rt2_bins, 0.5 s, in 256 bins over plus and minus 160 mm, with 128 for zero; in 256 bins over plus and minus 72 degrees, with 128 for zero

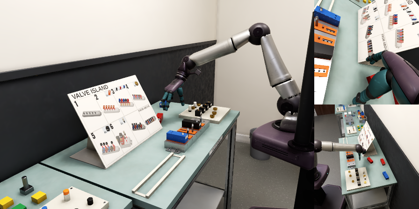R 494 309 103, -2 0 -100, 3 100 0, 96, tips 15 -10 124, 23 104 125, 6 103 126, -10 40 66, -22 39 59. Base. Camera -401 1072 472, 77 -56 -29, -60 -80 -3

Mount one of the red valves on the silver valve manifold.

0 181 146 102 128 126 183 2 128 128 128 128 128 128 128 128 128 128 128 128 128 128 128 128 128 128
